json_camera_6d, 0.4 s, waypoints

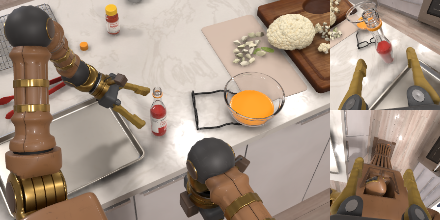R 72 208 902, 1 62 78, 45 70 -56, 100. L -62 -8 1336, 81 42 41, -9 78 -62, 100. Camera 1148, -1 -62 -78
{"right": {"position": [0.072, 0.208, 0.902], "rotation": [0.893, -0.359, 0.271, 0.450, 0.695, -0.561], "gripper": 0.100}, "left": {"position": [-0.062, -0.008, 1.336], "rotation": [0.576, -0.467, -0.671, -0.092, 0.779, -0.620], "gripper": 0.100}}

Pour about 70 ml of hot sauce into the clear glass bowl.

{"right": {"position": [0.072, 0.208, 0.902], "rotation": [0.893, -0.360, 0.270, 0.450, 0.696, -0.560], "gripper": 0.100}, "left": {"position": [-0.022, 0.012, 1.355], "rotation": [0.576, -0.467, -0.671, -0.088, 0.780, -0.620], "gripper": 0.100}}
